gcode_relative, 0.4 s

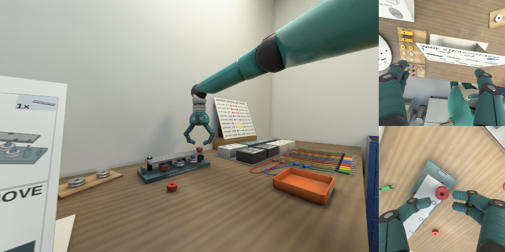R 569 -467 95, -1 0 -100, -83 -56 1, 36, tips 0 -27 130, 12 26 131, -12 26 131. L 487 283 377, 0 0 -100, 0 -100 0, 126, tips 0 75 145, 12 -74 147, -12 -74 147. Base. Head -41 2. Camera 175 -60 199, 75 -66 -4, -66 -75 0

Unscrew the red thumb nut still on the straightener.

T1 G91 G1 X0.6 Y-0.6 Z-9.5 A-0.3 B-0.4 C-13.1 S36.3
